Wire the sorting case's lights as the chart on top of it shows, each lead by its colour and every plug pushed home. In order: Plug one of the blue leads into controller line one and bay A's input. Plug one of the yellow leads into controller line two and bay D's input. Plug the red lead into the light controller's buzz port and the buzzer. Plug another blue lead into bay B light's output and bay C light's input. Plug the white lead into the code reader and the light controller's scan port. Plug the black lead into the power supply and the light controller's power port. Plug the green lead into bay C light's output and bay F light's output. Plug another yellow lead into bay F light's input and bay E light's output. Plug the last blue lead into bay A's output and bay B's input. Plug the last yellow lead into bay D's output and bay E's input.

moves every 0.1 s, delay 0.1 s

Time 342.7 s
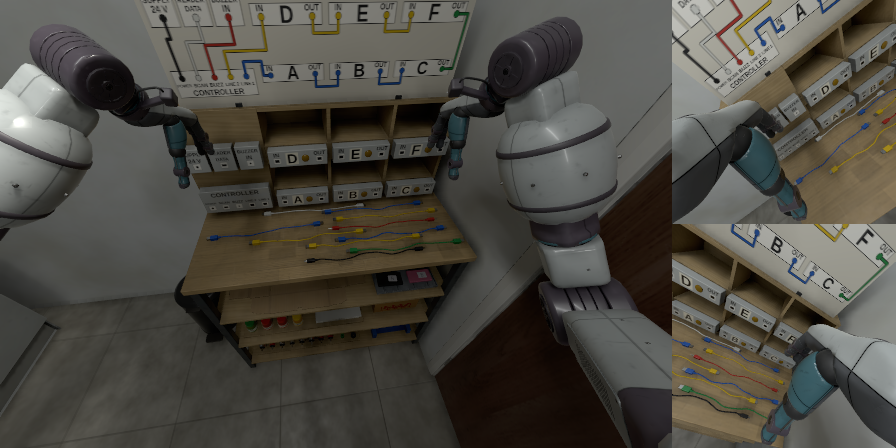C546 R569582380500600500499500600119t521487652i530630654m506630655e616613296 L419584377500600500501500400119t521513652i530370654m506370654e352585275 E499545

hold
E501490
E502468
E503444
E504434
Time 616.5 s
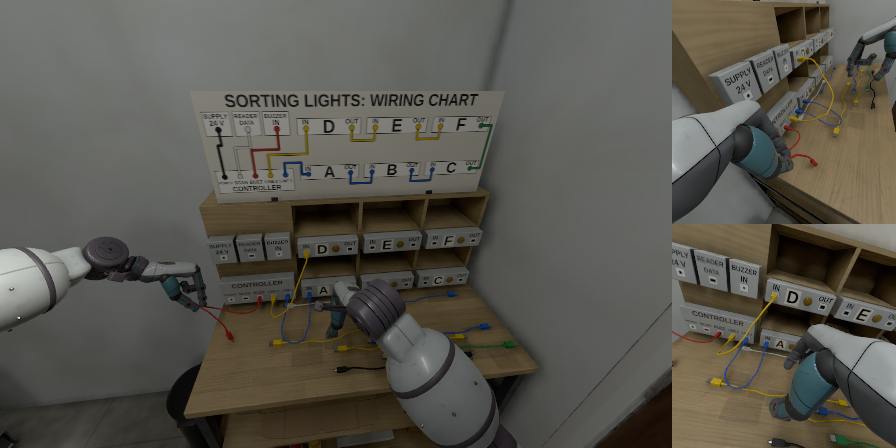C530 R496643361466593513510490599033t522522653i522595655m509555593e587658266 L402642378531594484438507422000t523452654i526432656m509444579e340566263 E500529

R461510488503508507500t500500499i500497500
R460508489504508507500t500504499i501494499m500499498e469513486
R460507489504508507500t499500500i500498500m500499500e481506495
R461508490504508506500t500503500i500498500m500500501e490499506
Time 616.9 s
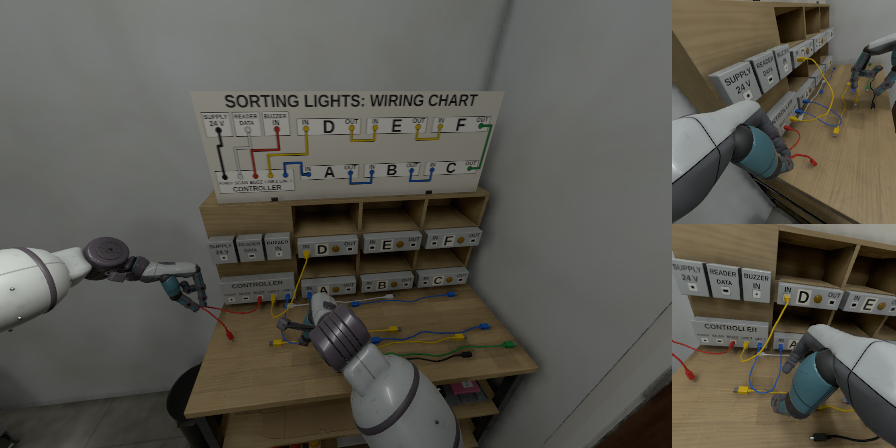C530 R479646357459589522523487596023t522527653i523587654m509554592e574663261 L402642378531594484438507422000t523452654i526432656m509444579e340567263 E500529

R462508491504507507500t500499500e489498507
R462509493503507507500t500504499i500495499m500500499e478504498
R462510496503507507500t500502500i500499500m499500500
R461510501503507507500t500502500i500498500e465507490
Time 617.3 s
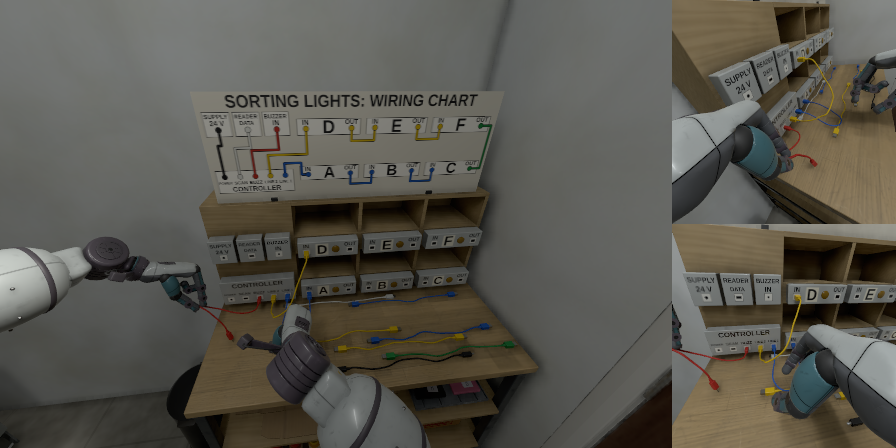C530 R462649354453583531535485593019t521529652i523584654m509554592e565664261 L402643378531594484438507422000t523452654i526432656m509444579e339567263 E500529

R464512507503507506500t500499501i500502501m500500501
R466515511503507506500t500500501
R467516514503506506500i500501500e469502495
R466515515504506506500e471499501
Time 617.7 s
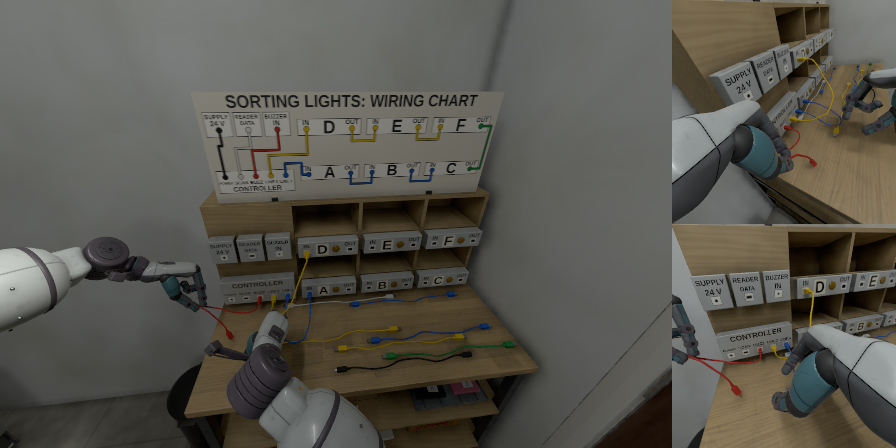C530 R447655358450577539545485588020t521529653i523586655m509554593e551666258 L402643378531594484438507422000t523452654i526432656m509444579e340567263 E500529

R467514514504506505500e480493513
R470514512503506505500e489488524
R476511511502505504500e494487527
R481510508501503503500e496489523
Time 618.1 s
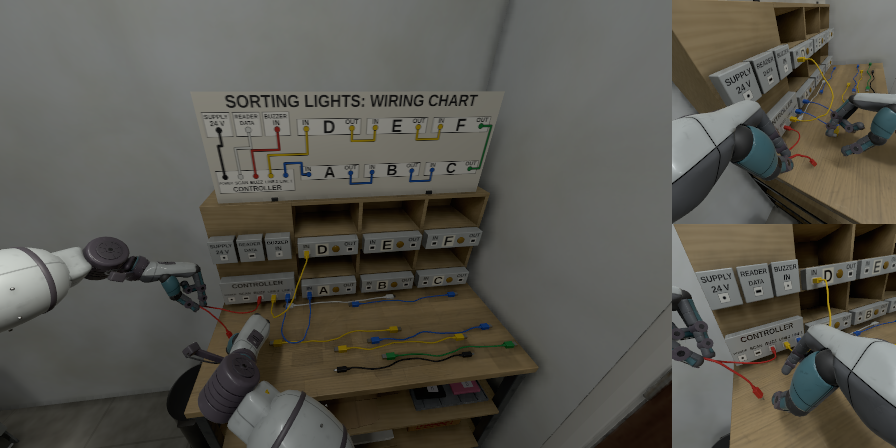C530 R435659364448572546553485583019t521530654i523586655m509554593e545663264 L402642378531594484438507422000t523452654i526432656m509444579e340567263 E500529

R487506505501502502500e498491518
R492502504e499493514
R497501502500501501500
hold
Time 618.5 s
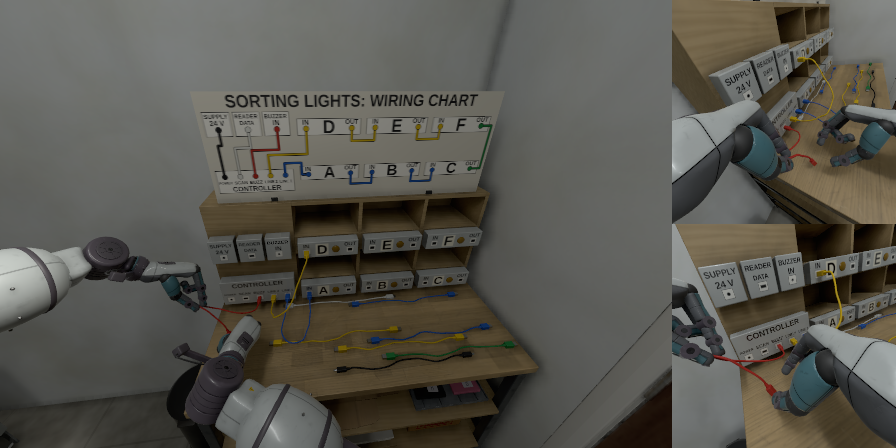C530 R429662367448569550557485581019t521530654i523586655m509554593e543659272 L402642378531594484438507422000t523452654i526432656m509444579e340567263 E500529

hold
hold
hold
hold
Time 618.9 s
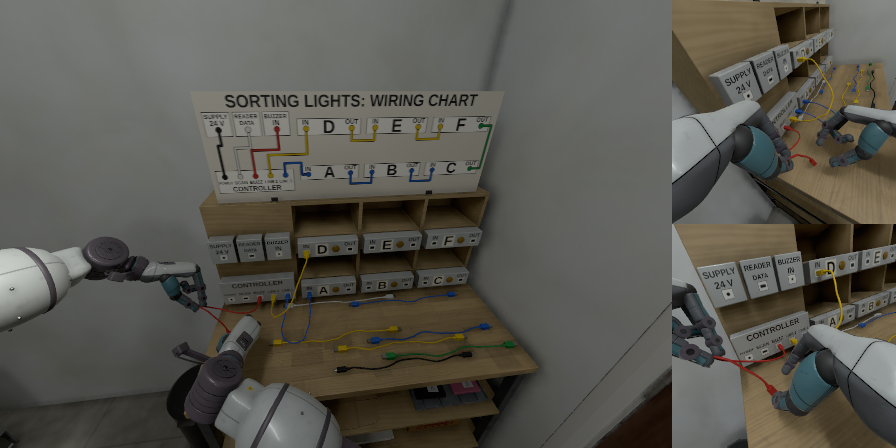C530 R429662367448569550557485581019t521530654i523586655m509554593e543659272 L402642378531594484438507422000t523452654i526432656m509444579e340567263 E500529

hold
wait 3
R499501501500499500500t500503500i500499500
R499502502499497500500t500503499i500498499
R499503504498495500500t500507499i500494499m500500498
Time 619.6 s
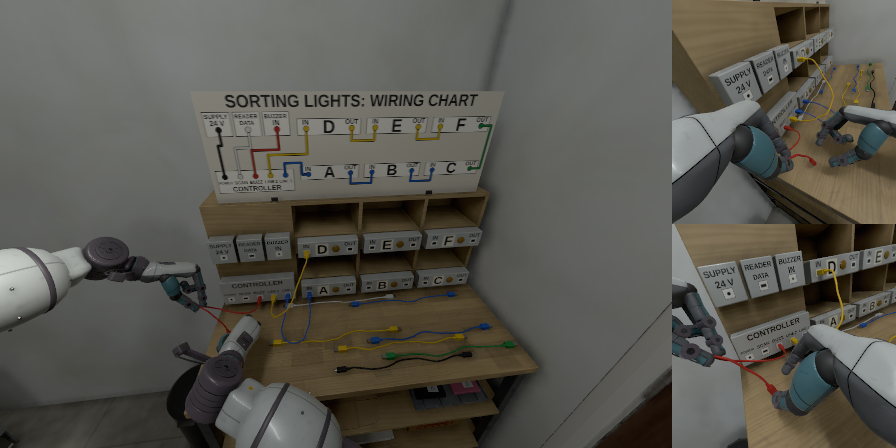C530 R428663367447569548556486582017t522532653i523585655m509554593e544659272 L402642378531594484438507422000t523452654i526432656m509444579e340567263 E500529

R498503505497494501500t500501500i500501500m500501500
R498504506497493501500t500503500i500498500m500500499e510495510
R498504507497492501500t500498501i500501501m500500501
R499505508497492501500t500501500i500499500
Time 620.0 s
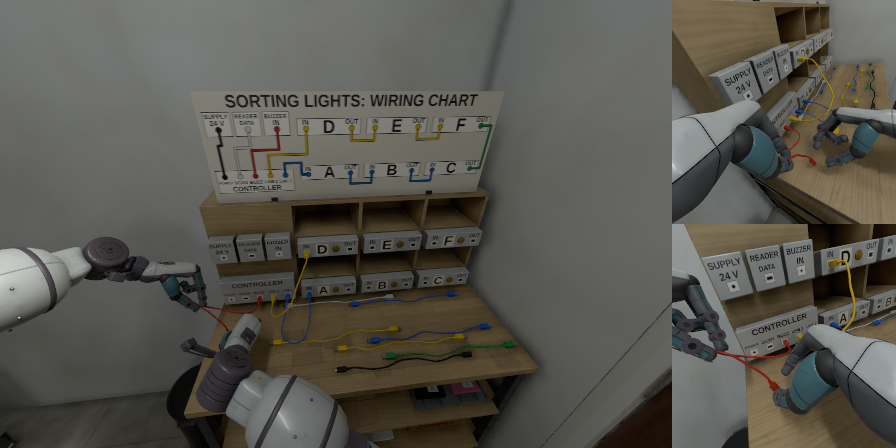C530 R427664369442571540547490587013t522535653i523583654m509554592e547657276 L402642378531594484438507422000t523452654i526432656m509444579e340567263 E500529

R498505507496492502500t500498500
R498505507496492502500
R499505508497493501500i500501500
R498506507497494501500t500499500
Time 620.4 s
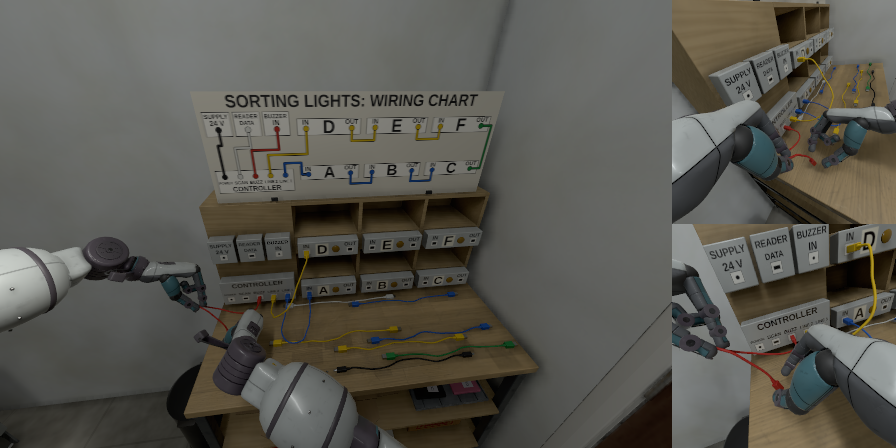C530 R426667372437571530538495592015t521533653i523583654m509554593e551655279 L402642378531594484438507422000t523452654i526432656m509444579e340567263 E500529

R496506505498495501500
R494507504499496500500
R493508503
R494505502
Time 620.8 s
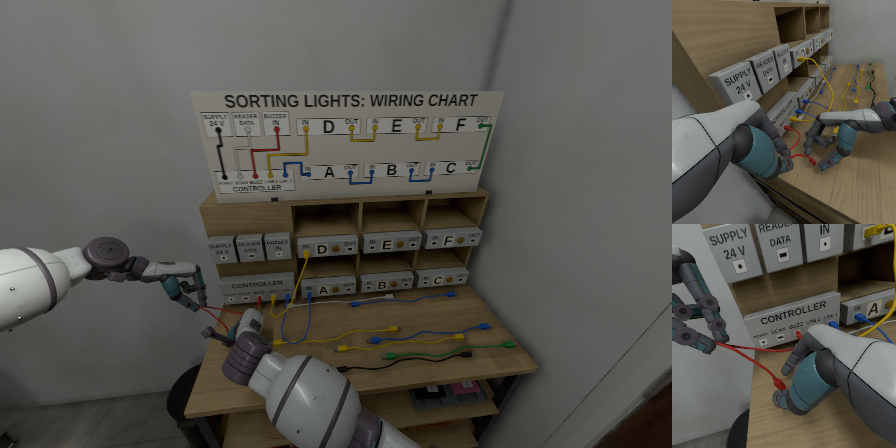C530 R424670374435572524532497595015t521533653i523584654m509554593e551654281 L402642378531594484438507422000t523452654i526432656m509444579e340567263 E500529

R496504501
hold
hold
hold
Rt500504500i500498500
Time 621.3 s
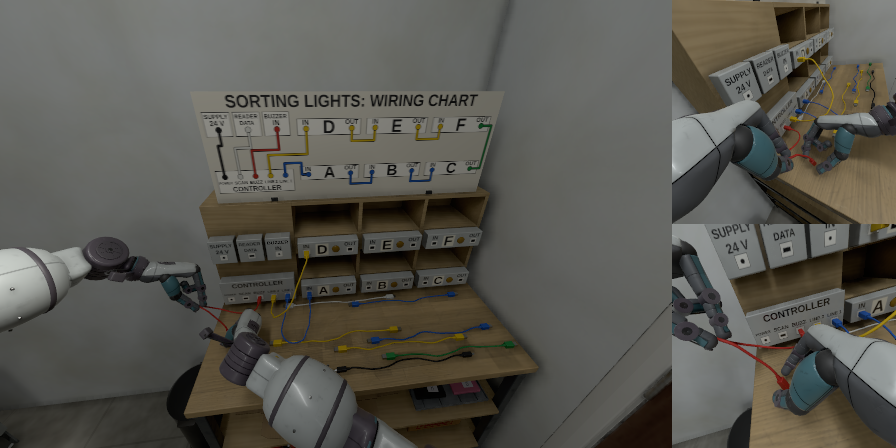C530 R423671374435572525533497595015t521533653i523584654m509554593e550654281 L402642378531594484438507422000t523452654i526432656m509444579e340567263 E500529

Rt500505500i500497500
Rt500505500i500497500
Rt500504500i500496500
Rt500504500
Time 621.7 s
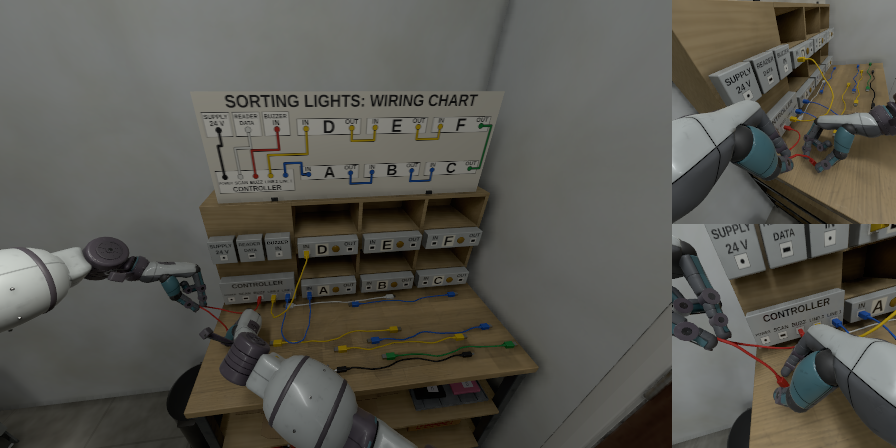C530 R423671374435572525533497594008t522538653i523580655m509554593e550654281 L402642378531594484438507422000t523452654i526432656m509444579e340567263 E500529

Rt500504500i500496500
Rt500504500i501496500
Rt500504500
Rt500504500i501496500
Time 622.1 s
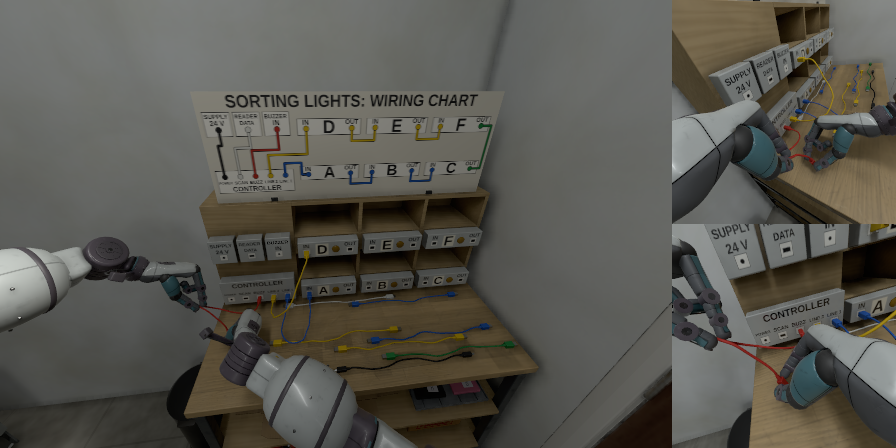C530 R423671374435572525533497594001t522543653i524575655m509554593e550654281 L402642378531594484438507422000t523452654i526432656m509444579e340567263 E500529

Rt500504500i500496500
Rt499500500i499501500
Rt500506498i500495498m500500499
Rt501513495i502488496m500499496
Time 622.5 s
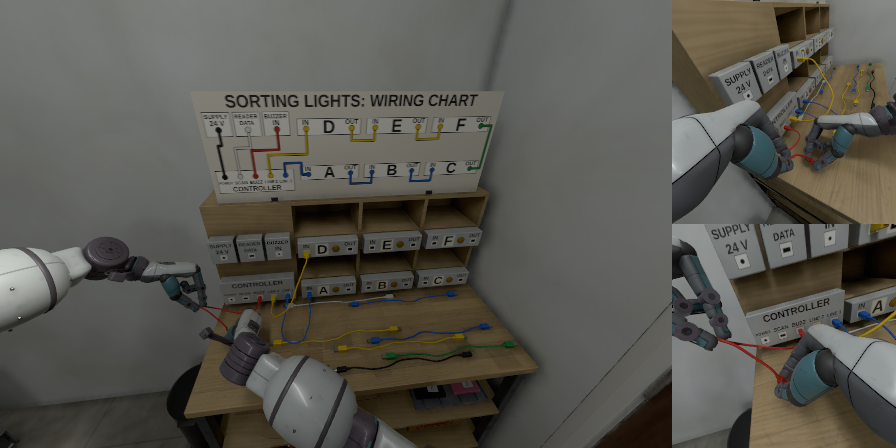C530 R423671374435572525533497594000t521545653i524575655m509554593e550654281 L402642378531594484438507422000t523452654i526432656m509444579e340567263 E500529

Rt502518493i503483494
Ri503483494m500500496
Rm500500496
Rm500500496
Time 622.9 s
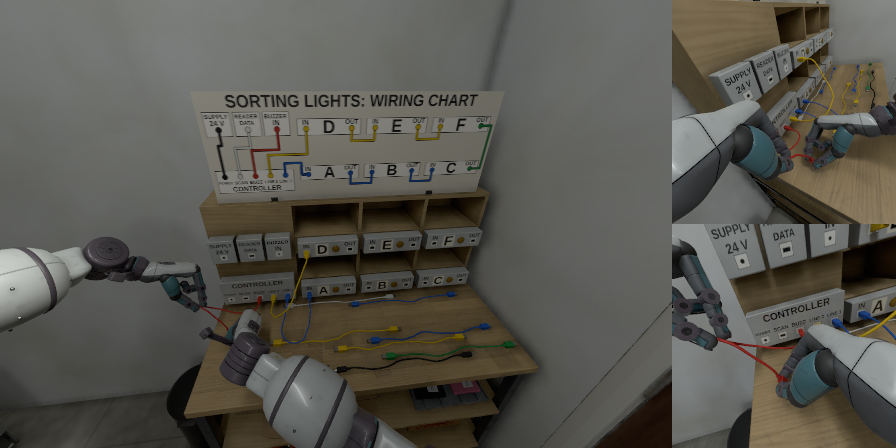C530 R423671374435572525533497594000t521547652i524573654m509554588e550654281 L402642378531594484438507422000t523452654i526432656m509444579e340567263 E500529

Rm500500496
hold
Rt503515495m500500496 Lt500489496i501514495m500501501
Lt499499498i499502498m500501506
Rm500500497 Lt499510499i498489499m500499509
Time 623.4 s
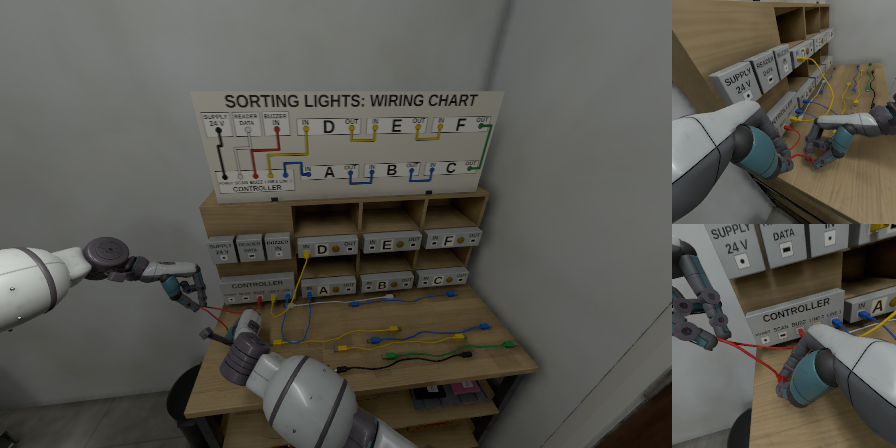C530 R423671374435572525533497594000t521547652i524573654m509554583e550654281 L402642378531594484438507422000t523453654i526433656m509444579e340567263 E500529

Rm500501498 Lt499514500i497482500m500501511
Lt499515501i498484500m500501508
Rm500502498 Lt500508501i499493500
Lt500502500
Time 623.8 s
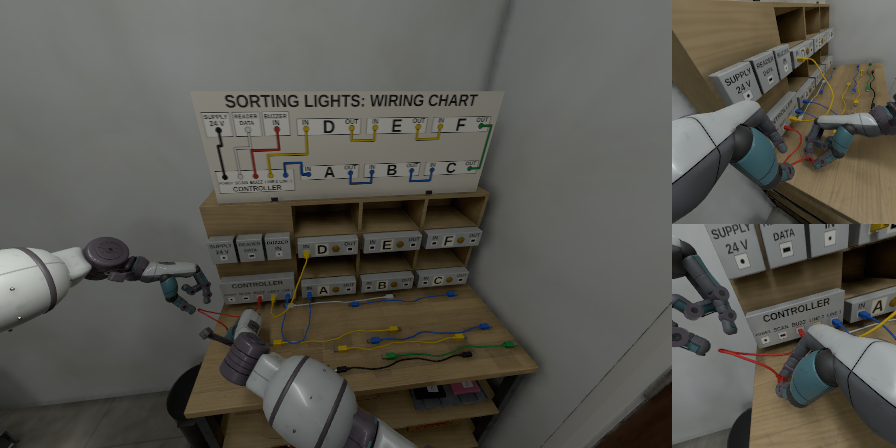C530 R423671374435572525533497594000t521547652i524573654m509555580e550654281 L402642378531594484438507422016t521467653i523416655m509446592e340567263 E500529

hold
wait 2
R500499500e502498503 L500499499
R500498500500499500500 L499497499
R501497499501498499500 L497495499
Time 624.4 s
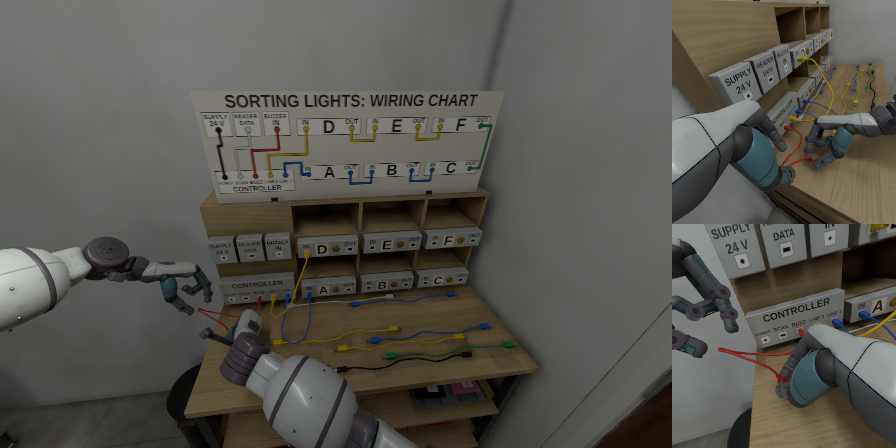C530 R423671374435572525533497595000t521547652i524573654m509556578e550654282 L402642378531594484438507422016t521467653i523416655m509446592e340566263 E500529

R502496498501497498500 L496492498
R502494498502497498500 L495489497
R502493498502496497500 L493485497
R502492497503494496500 L491483496
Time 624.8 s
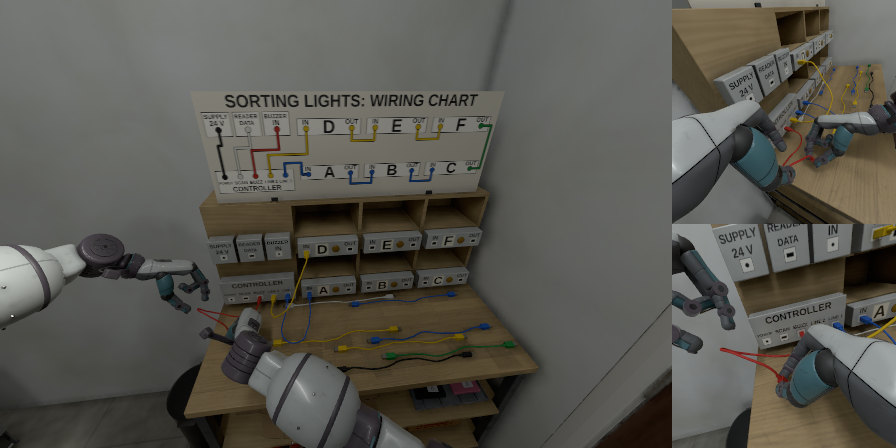C530 R423669373436573524528494596000t521547652i524573654m509556578e553653283 L401638377531594484438507422016t521467653i523416655m509446592e339565261 E500529

R503489497503493496500 L490480496
R505488497504493495500 L490480496500499500500
R505488496504492495500 L491480496500498501500
R506487498505491494500e518486517 L493484497501496503500
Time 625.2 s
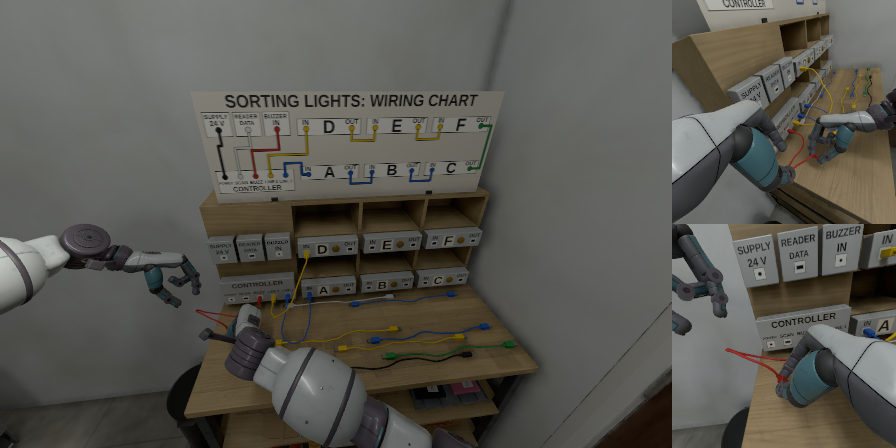C530 R425664372439576521518487597000t521547652i524573654m509556578e558650287 L396630375531594485439507421016t521467653i523416655m509446592e337562256 E500529

R507487499505490493500 L496488499501493505500
R507487500505489493500 L498491500501491506500
R507489500505489493500 L500493501502491507500
R506488500505489493500 L500494501502491508500
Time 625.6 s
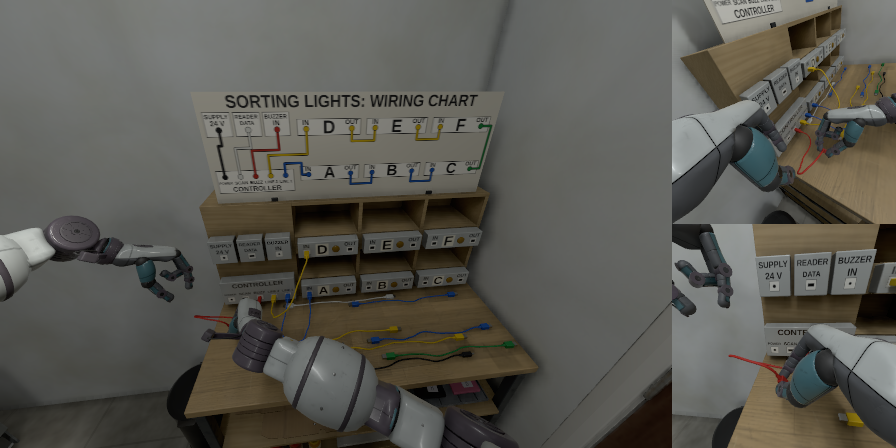C530 R428659371444580519502479598000t521547652i524573654m509556578e566643295 L394625375525596489447504415016t521467653i523416655m509446592e335560252 E500529

R507487501505489493500 L500494500502490508500
R507488501505489493500 L500494500502490507500
R507489501505489493500 L500494500502491507500e498492495
R506487501505489493500 L500494500502491508500
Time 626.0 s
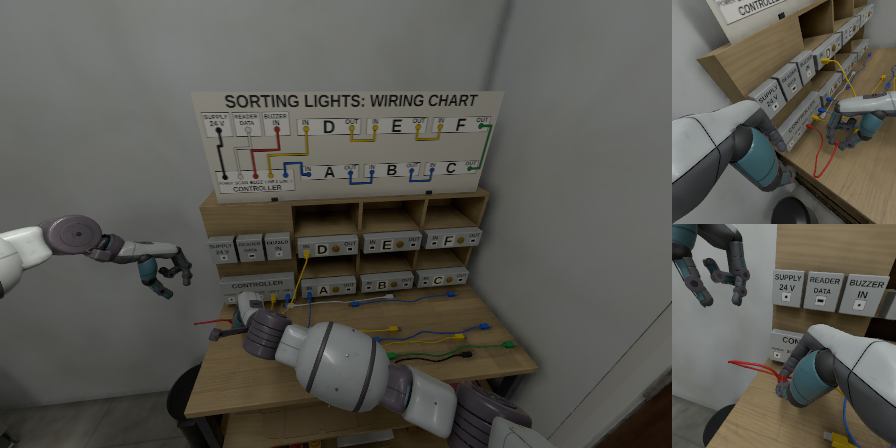C530 R431655371450585517485471595000t521547652i524573654m509556578e572635302 L394623376516599495459502409016t521467653i523416655m509446592e334557250 E500529

R507488502505489493500e516475518 L500493501502491508500
R507487501505489493500 L500493501502490508500
R507488500505490493500 L499494502502490508500
R507489500505490493500 L499495501501491508500
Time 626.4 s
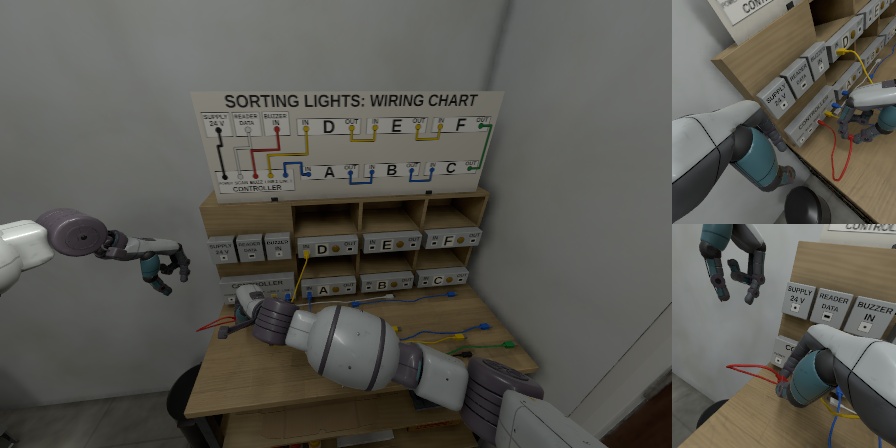C530 R434650372457588517467467588000t521547652i524573654m509556578e578626308 L393620376505600499473501404016t521467653i523416655m509446592e334555249 E500529

R507488501505489493500 L499494501502491507500
R508488501505489493500 L500494501502490507500
R508488500505489493500e513471515 L500495501502490508500
R507488500505489493500 L500495502502491508500
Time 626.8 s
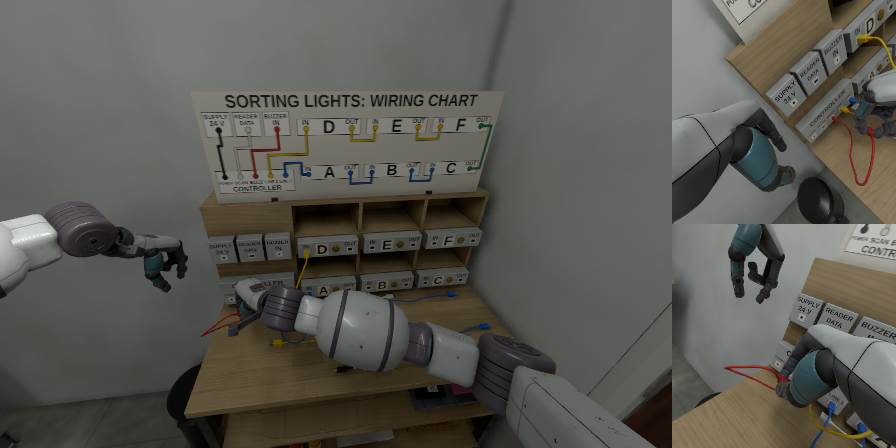C530 R438645371463591518450464579000t521547652i524573654m509556578e584615314 L393618377495600502487501401016t521467653i523416655m509446592e335555251 E500529

R506487500505489493500 L500494502502491508500
R506488500505489493500 L500494501501490508500
R507488501505490493500 L500494501501490508500
R507487502505490493500 L502495502501491508500
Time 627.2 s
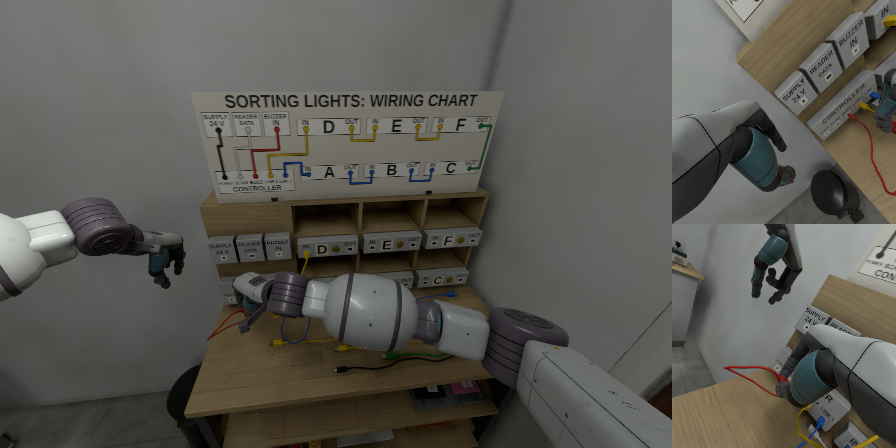C530 R440641372469593521437464568000t521547652i524573654m509556578e587606318 L392616378485599503499502400016t521467653i523416655m509446592e335554254 E500529

R507488502505489493500 L505496502501492507500
R508489506505489493500e507465512 L510499503501494505500
R509491508505489493500t504515495 L515502504501496504500
R509490509505490493500 L516504505500497504500
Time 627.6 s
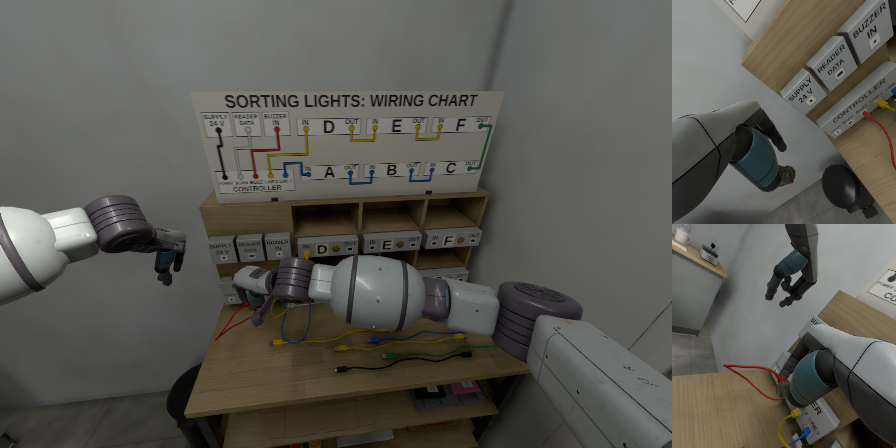C530 R444635373477594525422467553000t521547652i524573654m509556578e591590324 L394614379475597502511505401016t521467653i523416655m509446592e338554262 E500529

R508490509504490493500 L517504506500497503500
R508490509504489493500 L517503505500497503500
R508490509505489493500 L517503505501497503500e510498520
R509490509505490493500 L517503505501497503500
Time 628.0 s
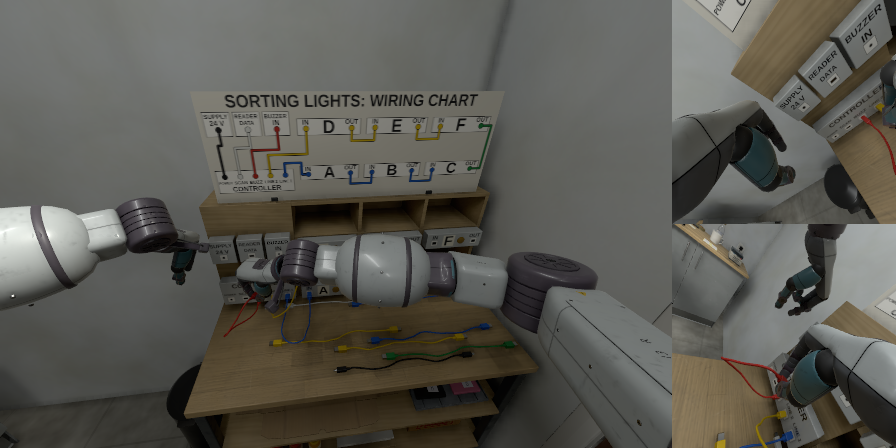C530 R448631377482594529412472537000t522547652i524573654m509556578e592577327 L401615381471596502515506401016t521467653i523416655m509446592e342555270 E500529

R509490509505490493500 L517502505501497502500
R509492510505489493500 L517504505500497502500
R509491510505489493500 L517504505500496503500
R508491509505490492500 L517503506500497503500
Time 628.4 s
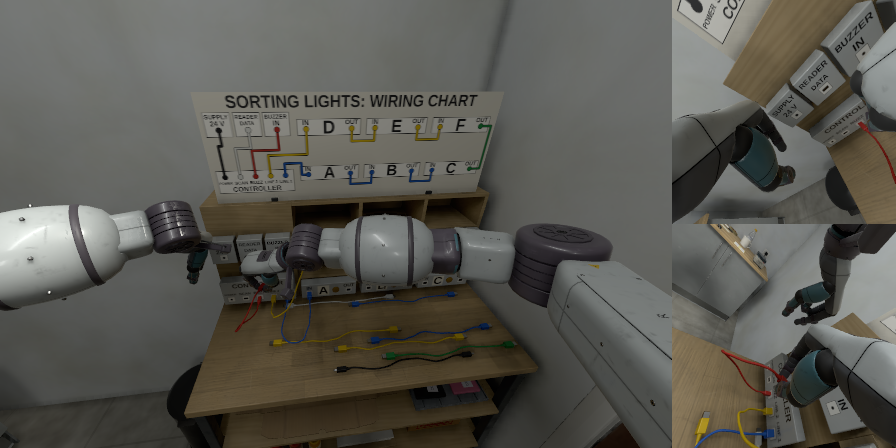C530 R452628382487593534405479521000t522547652i524573654m509556578e593564329 L408617383468595501520508402016t521467653i523416655m509446592e347555279 E500529

R508491509505490492500e497471503 L517503506501497503500
R508491509505490493500 L517503505501497503500
R508491508505490493500 L517503505501497502500e514499520
R508493509505490494500 L515502505500497502500
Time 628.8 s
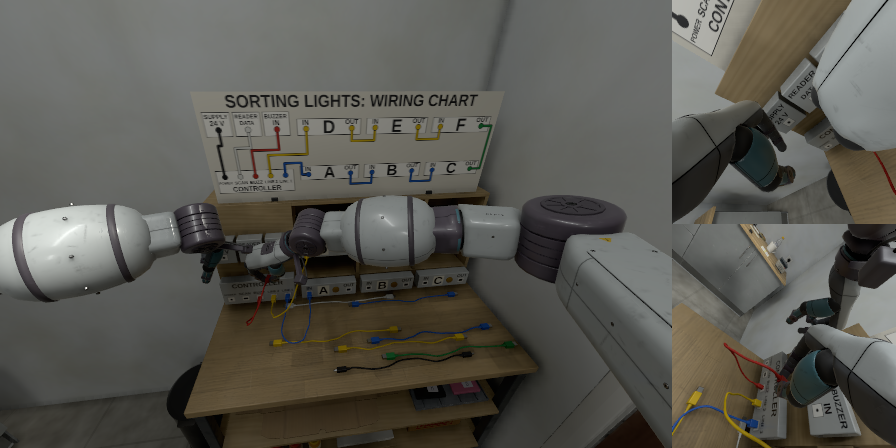C530 R456624386492591540401489505000t522547652i524573654m509556578e592554329 L415618385464593500524510403016t521467653i523416655m509446592e353556287 E500529

R507494511504492495500 L512502504500498502500
R506498513503494495500 L509502502
R504499516502495496500e493495502 L505501501500499501500
R502500517501497497500
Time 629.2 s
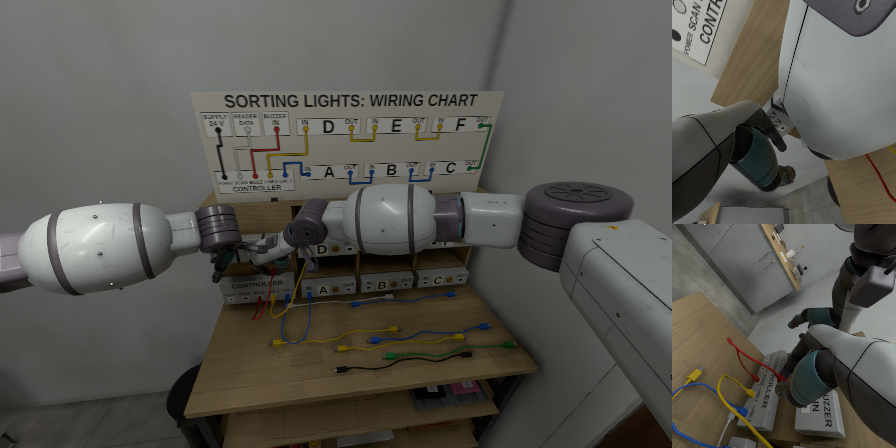C530 R459622391494589545400496493000t522547652i524573654m509556578e590551330 L420619386462592500526510404016t521467653i523416655m509446592e356556291 E500529

R502501517501498498500
R502502514501498499500 L500501500
R502501511501498499500
R502500508
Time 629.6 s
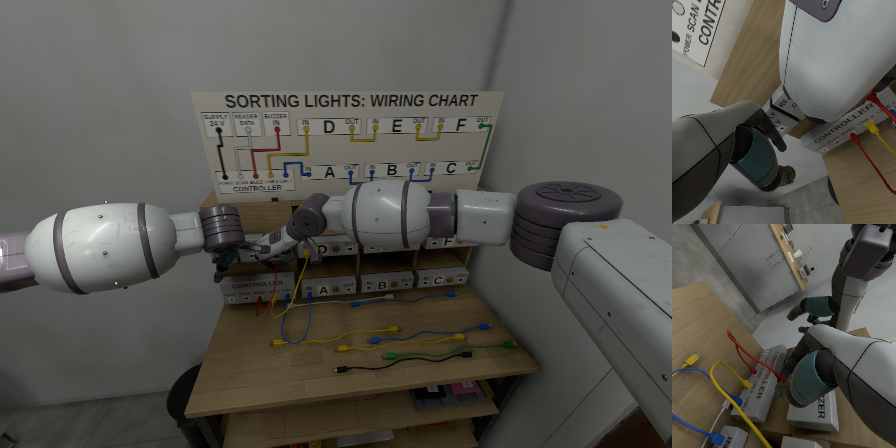C530 R460622397494589546401499490000t522547652i524573654m509556578e588552330 L420619387462592499527510404016t521467653i523416655m509446592e357556292 E500529

R501500504
hold
R500500500501500500500
hold
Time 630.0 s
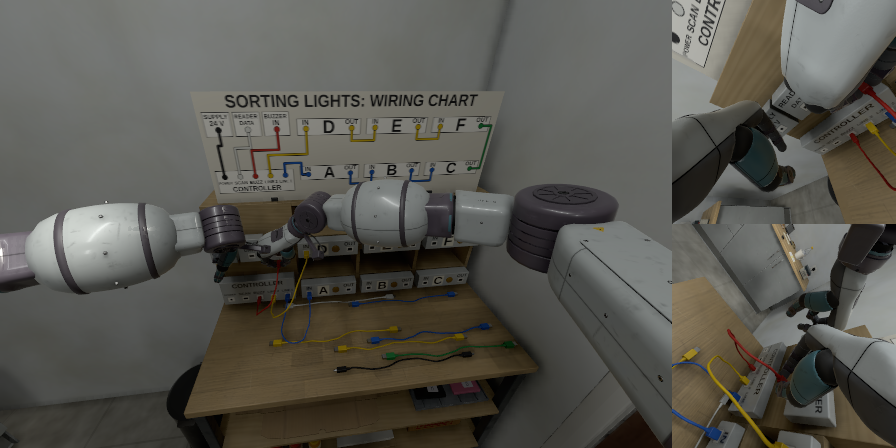C530 R460622399494589546401499489000t522547652i524573654m509556578e588553330 L420619387462592499527510404016t521467653i523416655m509446592e356556292 E500529

hold
hold
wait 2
R499500501 L502503500
R499499503 L504506501
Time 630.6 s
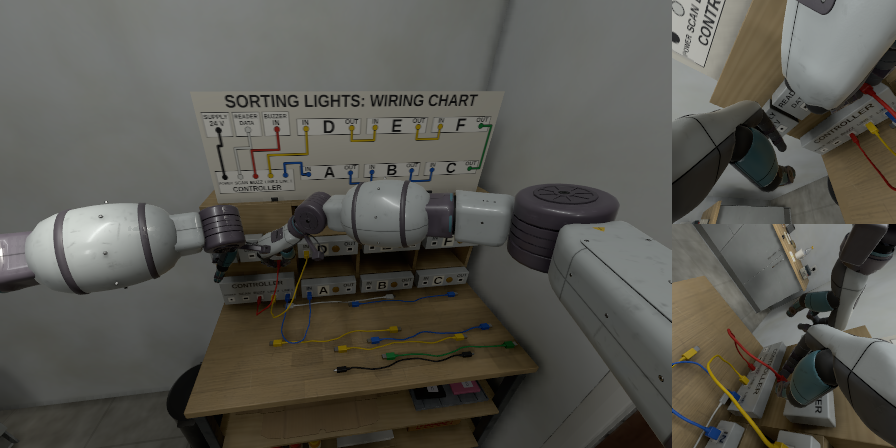C530 R460622399494588547401499489000t522547652i524573654m509556578e588553330 L420619387462592499527510404016t521467653i523416655m509446592e357556292 E500529

R499499504 L506509501
R499499504 L507510502
R499499503 L507511501
R499498503 L507511501
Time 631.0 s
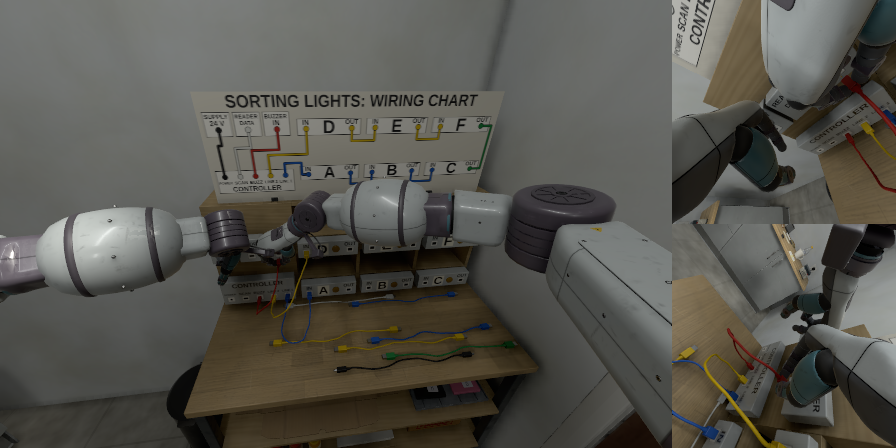C530 R460622400494588547401499489000t522547652i524573654m509556578e587553331 L422622387462592499527510404016t521467653i523416655m509446592e358558293 E500529

R500498503 L506510500
R500500502 L504508500
L502504500
hold
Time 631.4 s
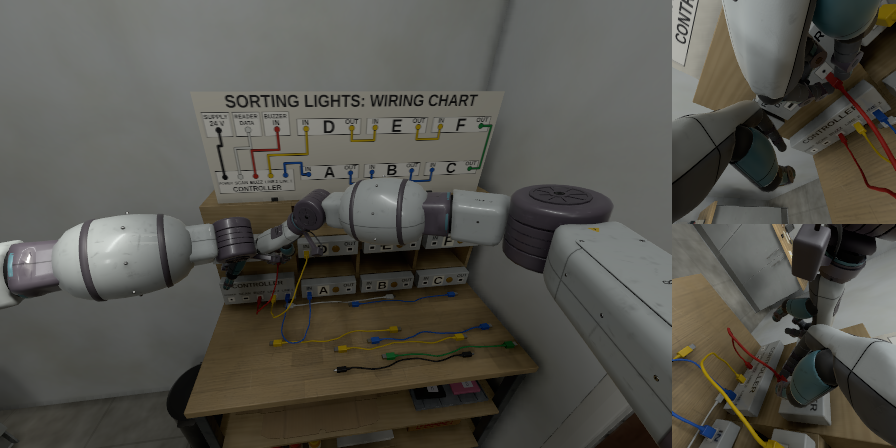C530 R459621402494588547401499489000t522547652i524573654m509556578e587553331 L425627387462592499527510404016t521467653i523416655m509446592e360560295 E500529

Ri503482493
hold
hold
hold
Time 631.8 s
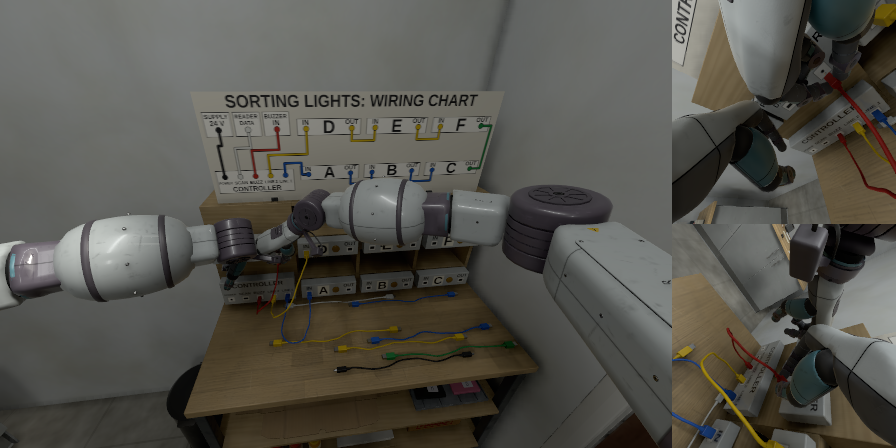C530 R459621402494588547401499489000t522546652i525573654m509556578e587553331 L425627387462592499527510404016t521467653i523416655m509446592e360560295 E500529

hold
hold
R500499501499500500500
R500499502499500501500
R499500503499500501500
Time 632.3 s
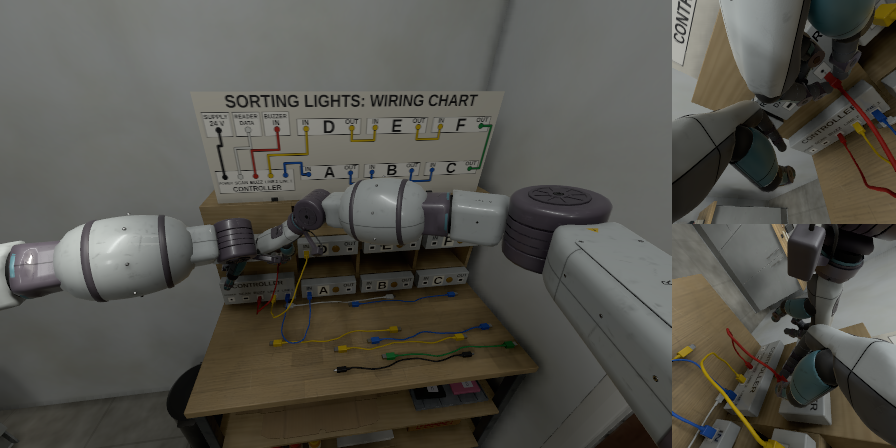C530 R459621402494589546401499489000t522546653i525573654m509556578e587554331 L425627387462592499527510404016t521467653i523416655m509446592e360560295 E500529

R499500503498500501500
R499499503498500502500
R500499503e500499500
hold
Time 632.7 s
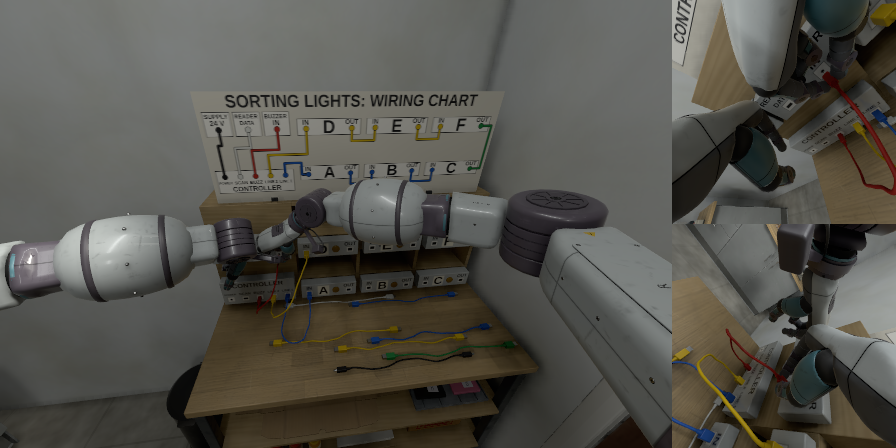C530 R459621403492590544401497489000t522546653i525573654m509556578e586555331 L425627387462592499527510404016t521467653i523416655m509446592e360560295 E500529

hold
hold
hold
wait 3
R500500501499501501500
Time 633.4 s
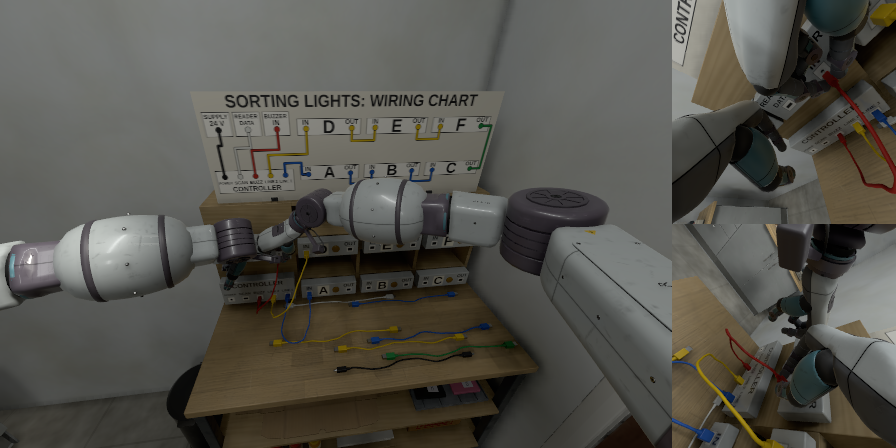C530 R459621403492589544401497489000t522546653i525573654m509556578e586555331 L425627387462592499527510404016t521467653i523416655m509446592e360560295 E500529

R499500501499501502500
R500500502
R500500502500500501500
R500500503
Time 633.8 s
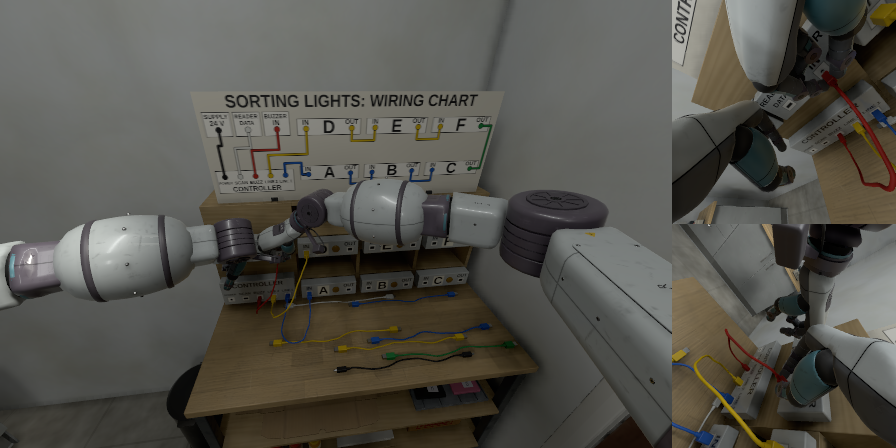C530 R459621404491590543401494490000t522546653i525573654m509556578e586556331 L425627387462592499527510404016t521467653i523416655m509446592e360560295 E500529

R500501502
R500500503
R500500503t501515495
R500501503
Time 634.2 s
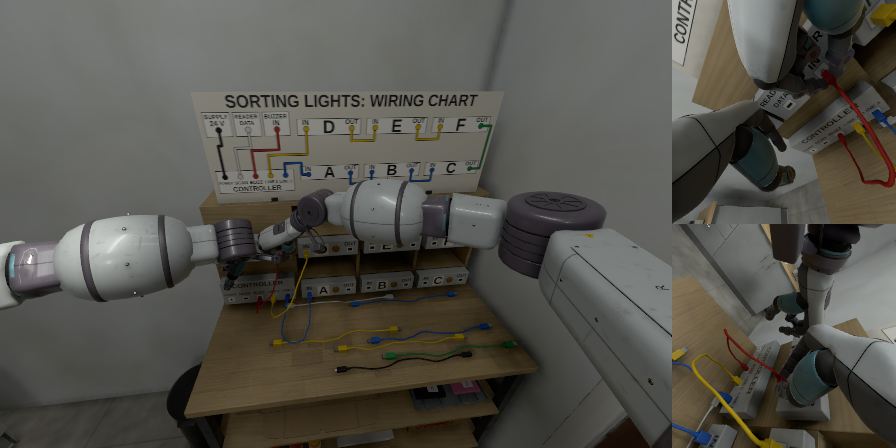C530 R459621405490590543401494490000t523546653i525573654m509556578e586556331 L425627387462592499527511404016t521467653i523416655m509446592e360560296 E500529

R500501504
hold
hold
hold
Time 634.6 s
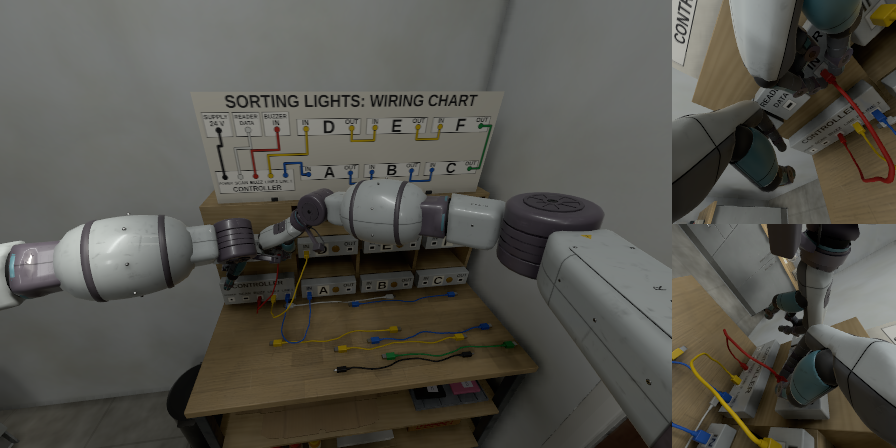C530 R459621405490590543401494490000t522546653i525572654m509556578e586557331 L425627387462592499527511404016t521467653i523416655m509446592e360560295 E500529

Rt502519493i503480492m500500501
R500501502t503526489i504473488
R499501503t503527489i505472488
R499501504t503527489i503472487
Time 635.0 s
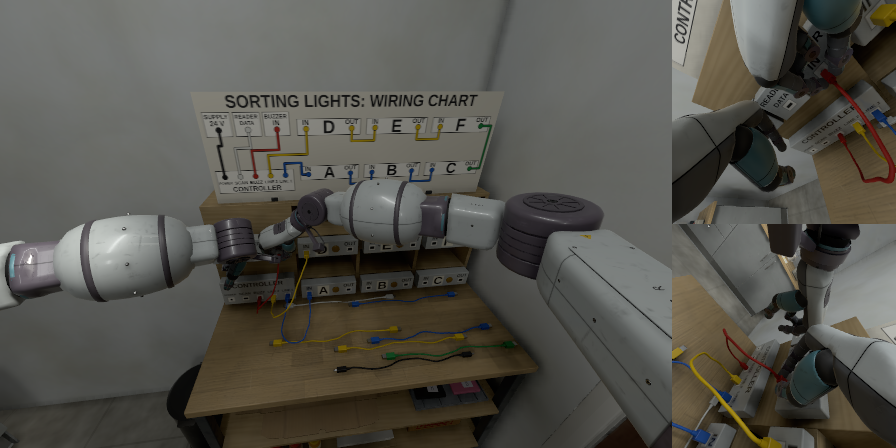C530 R459621406491590543401494490000t524547652i529572654m509556579e585557331 L425627387462592499527511404016t521467653i523416655m509446592e360560296 E500529

R498501503
R499501505m500500499
R499501506
R500501507
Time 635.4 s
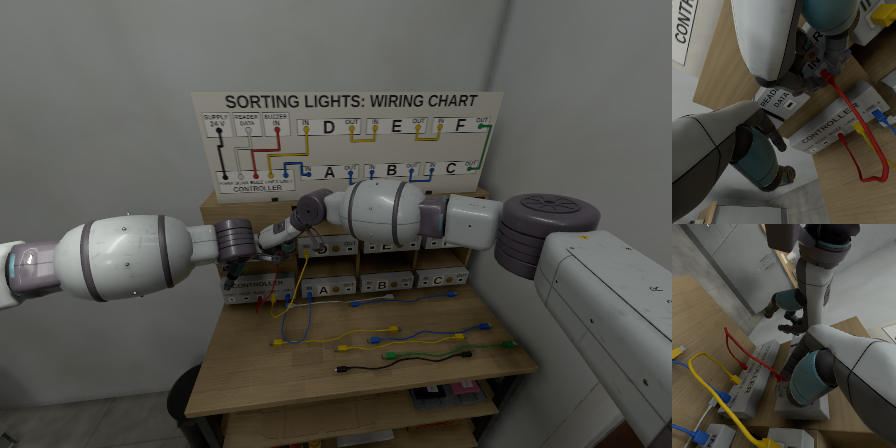C530 R458621407491590543401494490000t523546653i524572654m509556578e585557332 L425626387462592499527511404016t521467653i523416655m509446592e360560296 E500529

R500501507
R499501508
R499501509
R500501509
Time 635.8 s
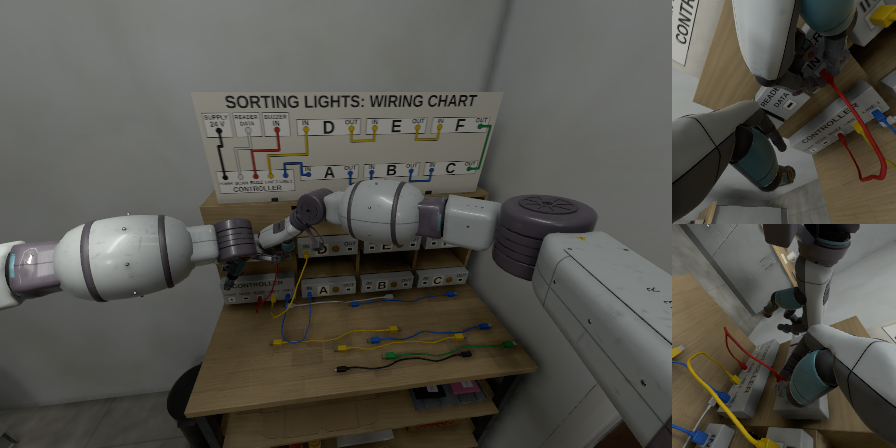C530 R458621407490590543401494490000t523546653i524572654m509556578e584558332 L425626387462592500527511404016t521467653i523416655m509446592e360560296 E500529

R500501507
R500501507
hold
hold
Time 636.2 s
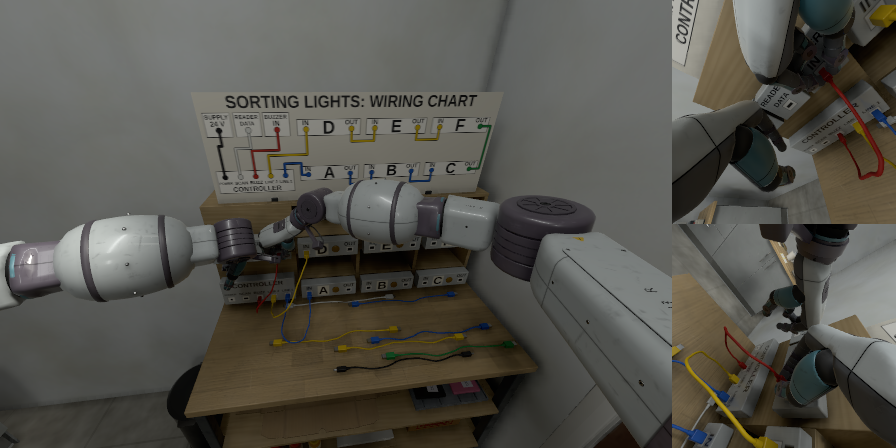C530 R458621408490590543401494490000t523546653i524572654m509556578e583558332 L425626387462592500527511404016t521467653i523416655m509446592e360560296 E500529

hold
R500502508
hold
R500502509t502529488i505474489
hold
R500503510
R500503510
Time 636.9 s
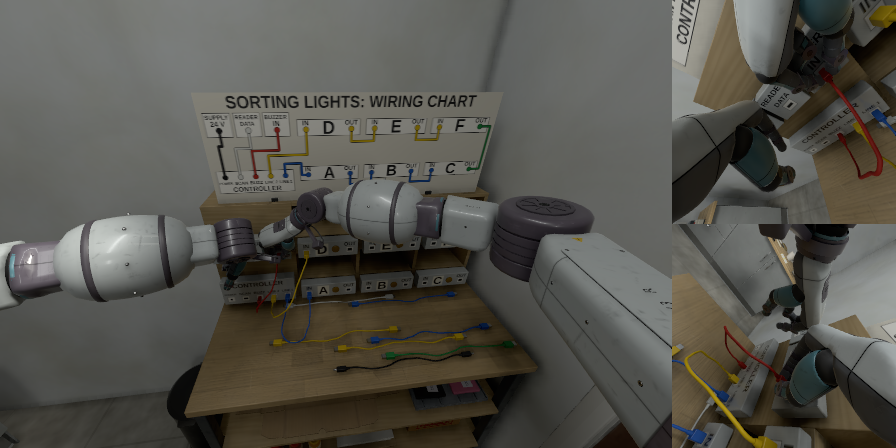C530 R458621409490590543401494490000t524546653i524572654m509556578e583558333 L425626387462592500527511404016t521467653i523416655m509446592e360560296 E500529

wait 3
R500503508
R500503507
R500503505
R500502504
